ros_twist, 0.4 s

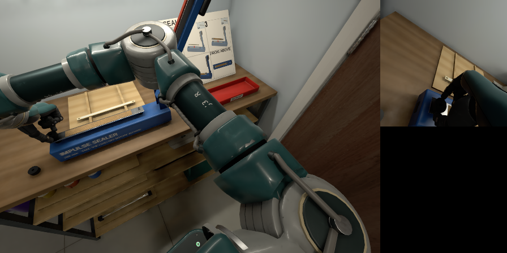R 595 106 100, 0 1 -100, 94 -34 0, 15, tips 15 27 124, 15 70 125, 7 43 67, -9 40 59, -21 39 53. Base. Camera 114 -49 470, 51 -40 -76, -62 -79 0

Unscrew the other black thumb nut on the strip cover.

twist: {linear: {x: 0.000, y: 0.004, z: 0.002}, angular: {x: -0.01, y: -0.01, z: -1.34}}
gripper: {position: 0.011}
thumb: {thumb_x: -0.001, thumb_y: 0.004, thumb_z: 0.002}
index: {index_x: 0.000, index_y: -0.010, index_z: 0.000}
middle: {middle_x: -0.001, middle_y: 0.000, middle_z: 0.010}
ring: {ring_x: -0.001, ring_y: 0.002, ring_z: 0.012}
little: {little_x: 0.000, little_y: 0.000, little_z: 0.007}
cmd_vel: {linear: {x: 0.000, y: 0.000}, angular: {z: 0.000}}
